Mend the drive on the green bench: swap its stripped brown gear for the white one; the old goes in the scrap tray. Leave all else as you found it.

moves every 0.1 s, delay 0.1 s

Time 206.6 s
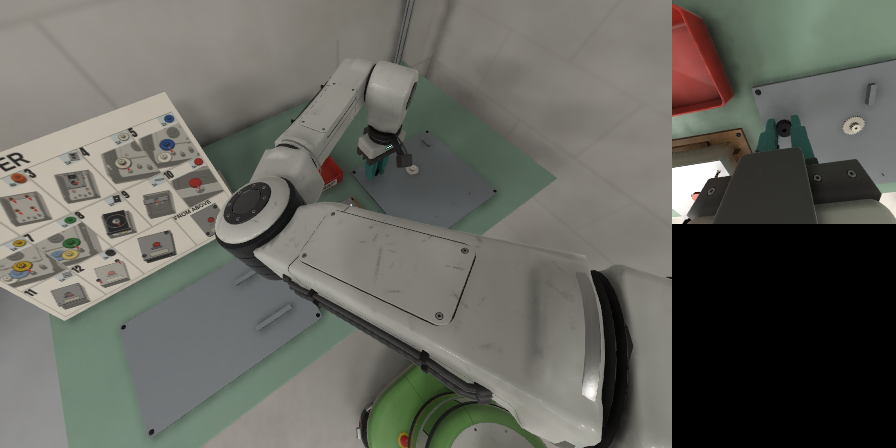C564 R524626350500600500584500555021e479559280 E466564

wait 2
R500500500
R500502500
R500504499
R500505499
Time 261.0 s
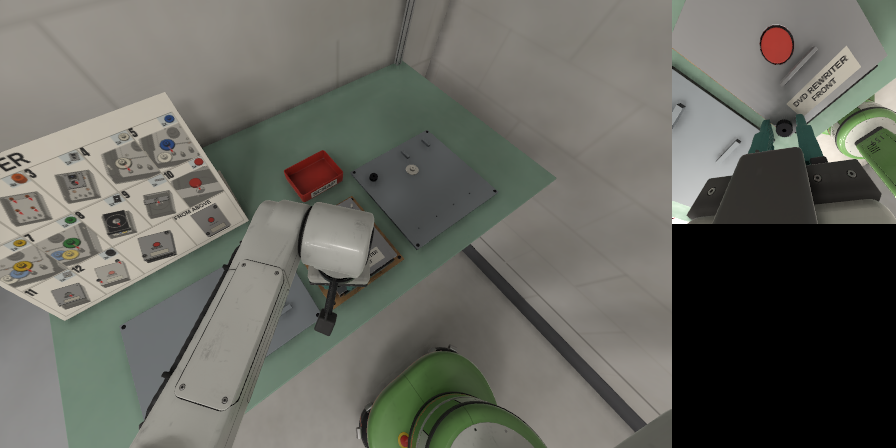C564 R499621277499600500599501490034e472544201 E466564

R500500500500500500500
hold
hold
hold
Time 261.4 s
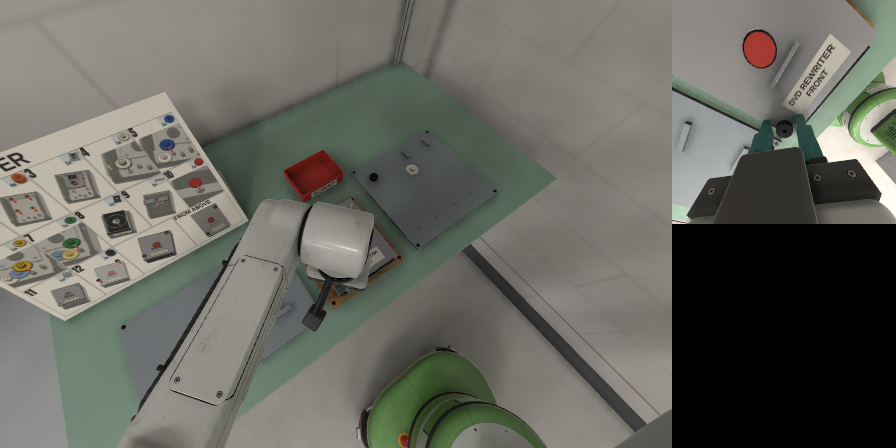C564 R499621277499600500598501478034e471542202 E466564

hold
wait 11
Re504508497
Re511522491
Re517533488
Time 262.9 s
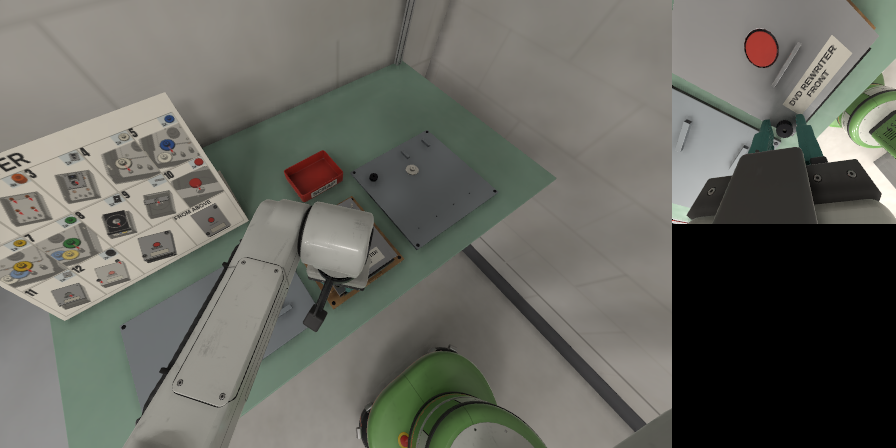C564 R499621277499600500598501478034e471544202 E466564

Re520537489
Re521537491
Re522537494
Re523536496
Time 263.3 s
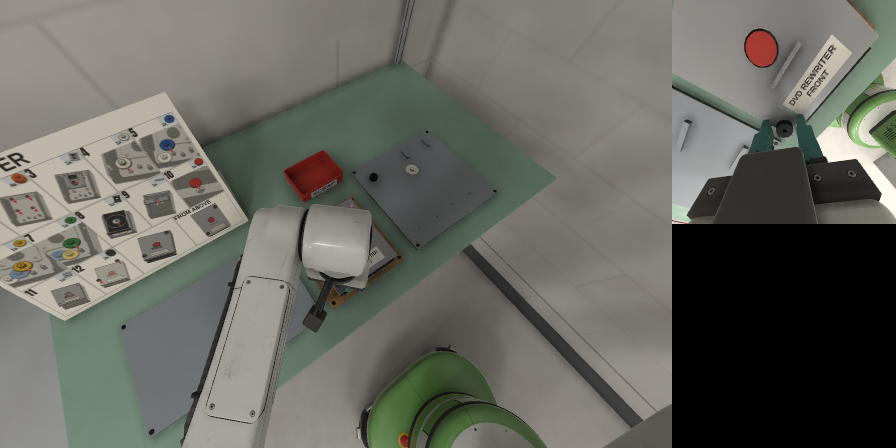C564 R499621277500600500598500478034e479558197 E466564

Re525535498
Re525533500
Re517522501
hold
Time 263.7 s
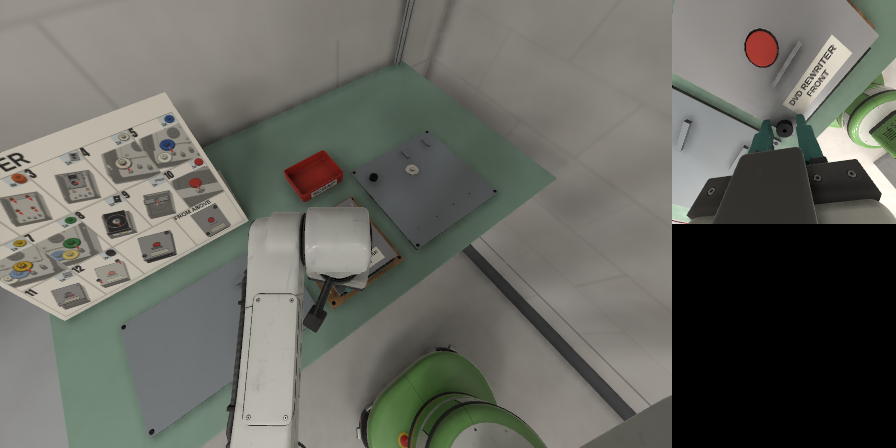C564 R499621277500600500598500478034e489572196 E466564

hold
hold
R500500500500503500500
R500500500500511500500
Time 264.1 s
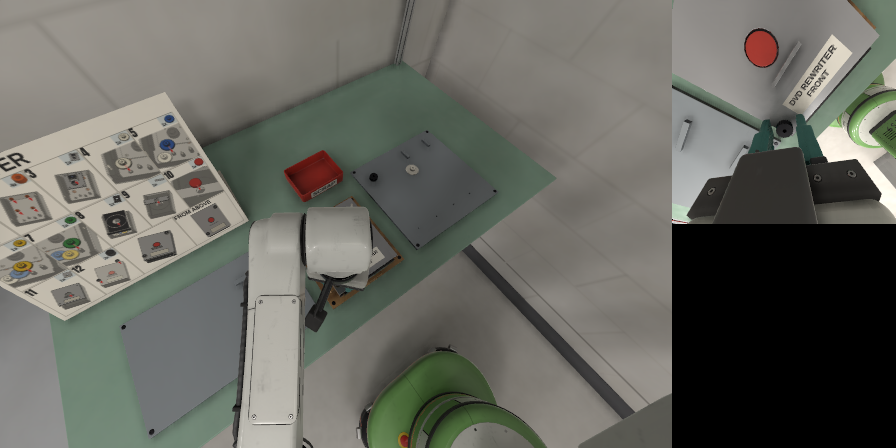C564 R499621277499600500598501478034e491575196 E466564

R500500500500518500500
R500499500500519500500
R501499500500512500500
hold
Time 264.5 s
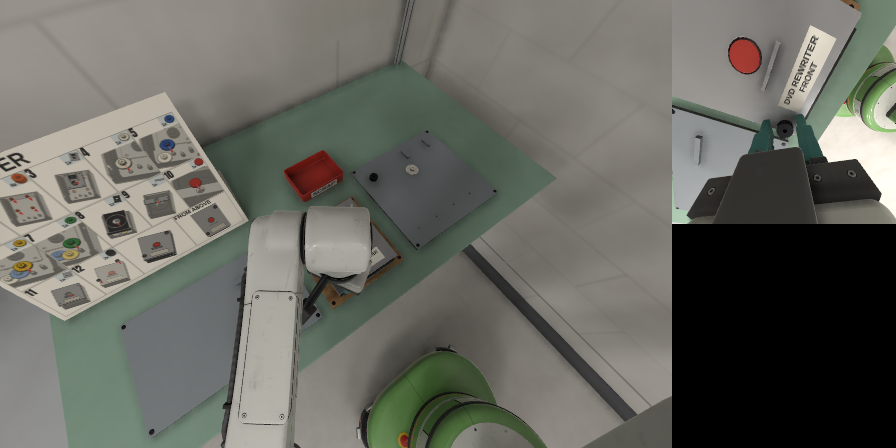C564 R499621277499600500590501456034e488571196 E466564

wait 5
R500500500500500500496
hold
hold
hold
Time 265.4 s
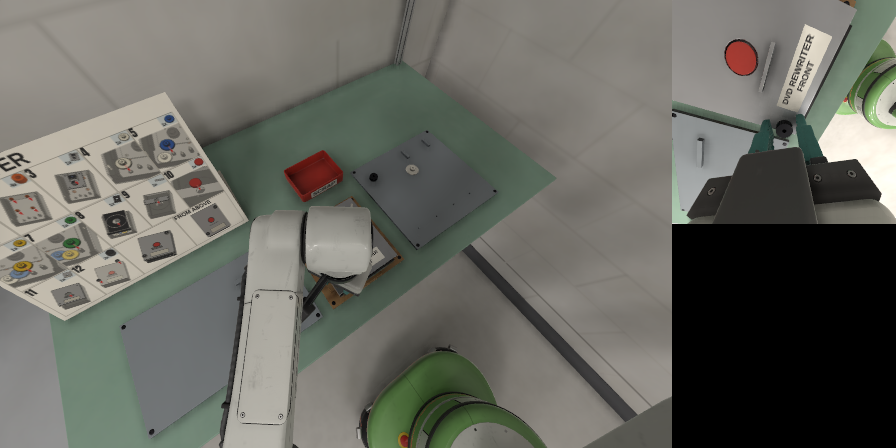C564 R499621277499600500589501455033e487570196 E466564

R500500500500500500496
hold
R500500500500500500496
hold
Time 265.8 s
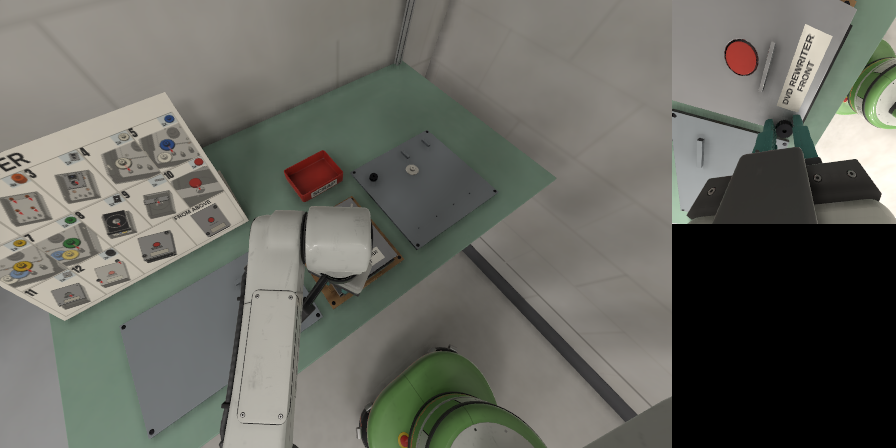C564 R499621277499600500589501455026e487570196 E466564

R500499500500500500496
hold
R500499500500500500496
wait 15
R500499500500495500500
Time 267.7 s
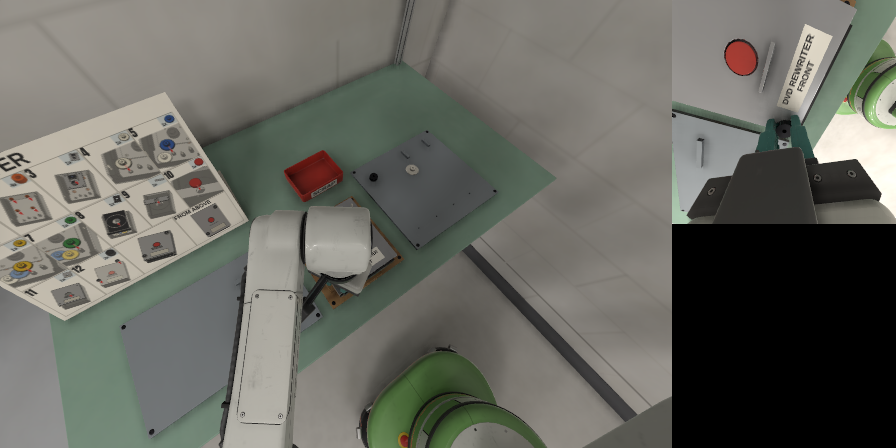C564 R499621277499600500589500455021e487570196 E466564

R500499500500480500500
R500499500500466500500
R500499500500460500500
R500499500500458500500
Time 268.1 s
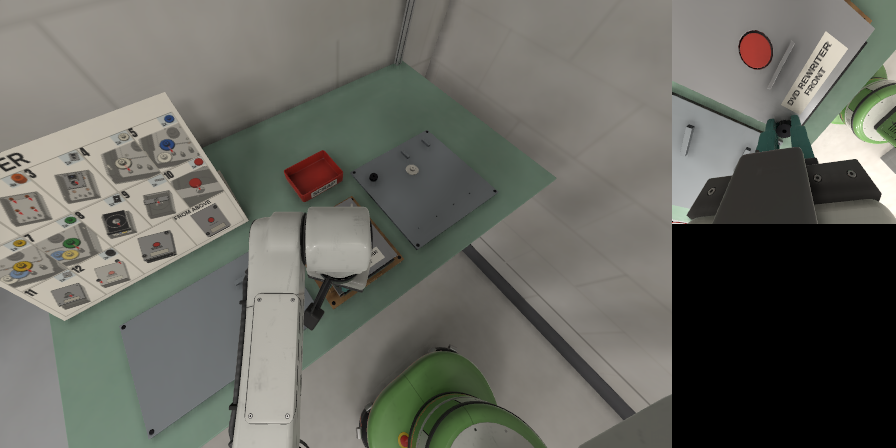C564 R499621277499600500598500479021e491574196 E466564

R500499500500458500500
R500499500500459500500
R500499500500459500500
R500499500500459500500
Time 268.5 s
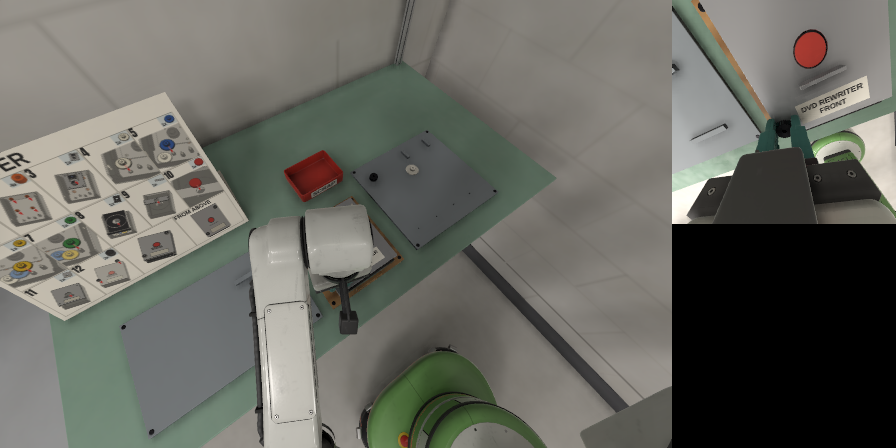C564 R499621277500600499592501538021e500584198 E466564

R500499500500459500500
R500499500500459500500
R500499500500458500500
R500499500500458500500
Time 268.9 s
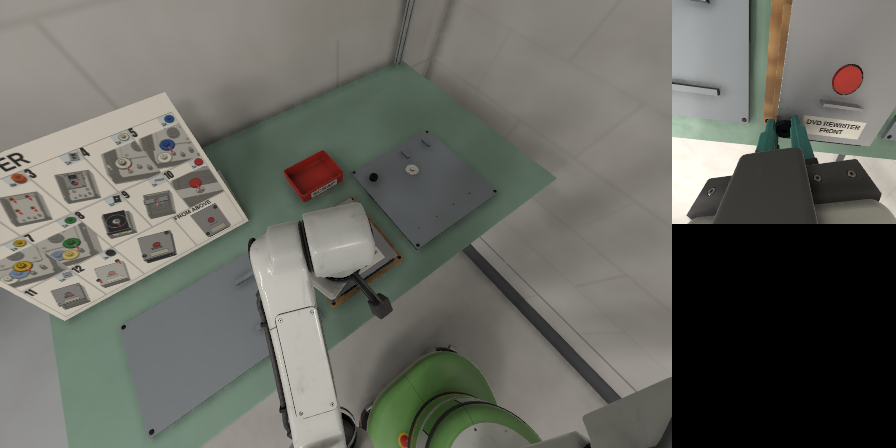C564 R499621278500600499555501583021e508592201 E466564

R500499500500459500500
R500499500500459500500
R500499500500459500500
R500499500500459500500
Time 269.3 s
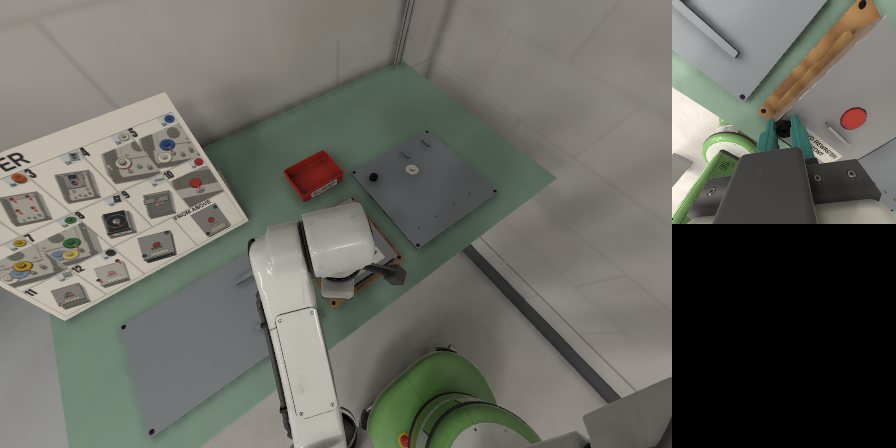C564 R499621278501600499498501600021e508592201 E466564

R500499500500458500500
R500499500500458500500
R500499500500459500500
R500499500500459500500
